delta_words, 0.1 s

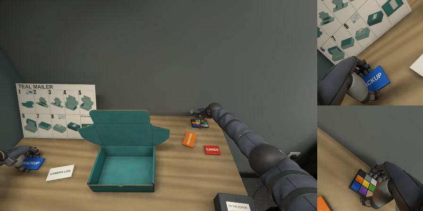R 250 647 612, 0 100 0, 0 0 100, 59, tips 16 12 124, 21 85 125, 4 86 125, -12 85 122, -27 82 109. L -602 647 353, 0 100 0, -4 0 -100, 51, tips 16 -12 124, 21 -78 125, 4 -78 125, -13 -77 121, -28 -75 109. Base. Camera 1521, 0 64 77, 100 0 0

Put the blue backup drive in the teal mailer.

R up 5 near 1 tipaway 0 close 15t501520498i500487499m500493499r500497500l500500500 L right 1 up 6 close 15t500478497i500511499m500507499r500502500l500502500 B500500500
